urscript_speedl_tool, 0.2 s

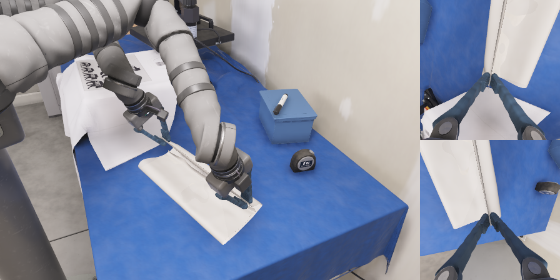R 87 585 554, 30 91 28, 68 -41 61, 1. L -140 584 807, 31 91 27, -68 41 -60, 1. Camera 664, 0 59 81, 100 -1 0

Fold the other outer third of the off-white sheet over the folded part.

speedl(in_tool([-0.003, -0.049, 0.016, 0.00, 0.00, 0.00]), a=5) # right
rq_move(255) # right
speedl(in_tool([-0.002, 0.051, 0.018, 0.02, 0.01, -0.01]), a=5) # left
rq_move(255) # left
